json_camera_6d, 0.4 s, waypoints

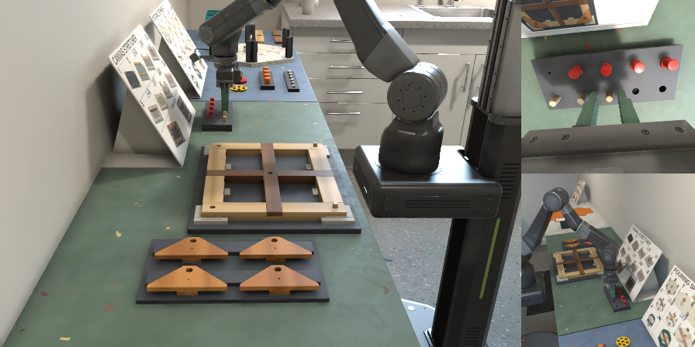R -104 -197 1631, -2 91 42, -3 -42 91, 28. Base. Camera 1396, 2 -91 -42
{"arm": {"position": [-0.104, -0.197, 1.631], "rotation": [-0.999, -0.009, -0.037, -0.030, -0.420, 0.907], "gripper": 0.028}, "base": [0.000, 0.000, 0.000]}

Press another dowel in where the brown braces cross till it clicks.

{"arm": {"position": [-0.104, -0.198, 1.630], "rotation": [-0.999, -0.002, -0.032, -0.028, -0.419, 0.908], "gripper": 0.000}, "base": [0.000, 0.000, 0.000]}
